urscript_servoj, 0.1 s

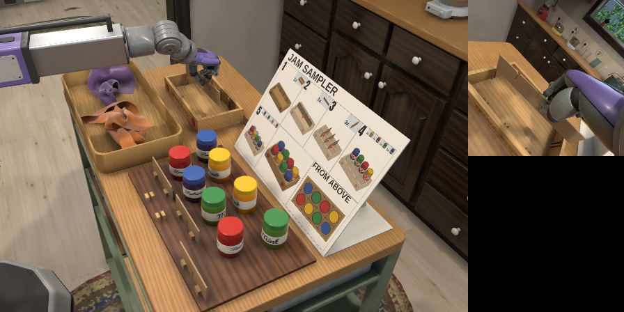R joints 28 92 190 26 -54 -34, 783 -289 102, 14 4 -99, 99 -1 14, 0, tips 16 42 121, 23 59 122, 7 53 123, -8 29 64, -17 31 56. Torso joints 640. Base. Camera 14 -1176 769, 55 55 -63, 71 -70 2
servoj([0.4817, 1.6082, 0.190, 0.4490, -0.9407, -0.5961])
rq_move(255)
set_thumb([0.016, 0.042, 0.121])
set_index([0.023, 0.059, 0.122])
set_middle([0.007, 0.053, 0.123])
set_ring([-0.008, 0.029, 0.064])
set_little([-0.017, 0.031, 0.056])
set_torso([0.640])
set_base([0.000, 0.000, 0.0000])

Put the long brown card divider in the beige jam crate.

servoj([0.4812, 1.5975, 0.191, 0.4521, -0.9303, -0.6008])
rq_move(254)
set_thumb([0.014, 0.051, 0.117])
set_index([0.023, 0.056, 0.121])
set_middle([0.006, 0.045, 0.118])
set_ring([-0.008, 0.029, 0.063])
set_little([-0.017, 0.031, 0.057])
